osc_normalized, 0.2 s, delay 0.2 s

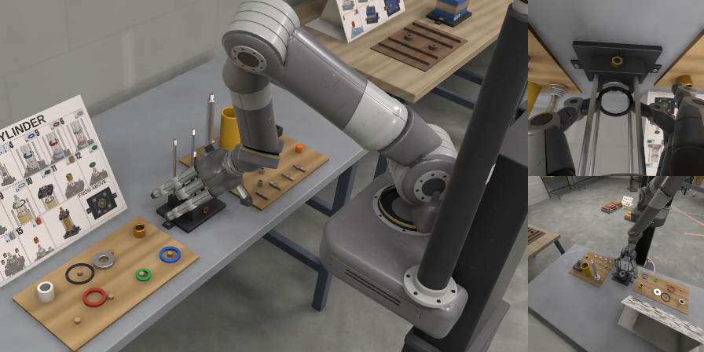R 583 34 78, 67 0 -74, 0 100 0, 50, tips 0 -38 161, 30 100 174, 0 35 161, -30 100 174. Base. Camera -253 967 1101, 44 -65 -62, -78 -62 10

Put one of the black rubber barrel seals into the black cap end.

[-0.007, -0.003, -0.032, 0.000, 0.000, 0.000, 0.54, 0.000, 0.000, 0.000, 0.000, 0.000, 0.000, 0.000, 0.000, 0.000, 0.000, 0.000, 0.000, 0.000, 0.000, 0.000]
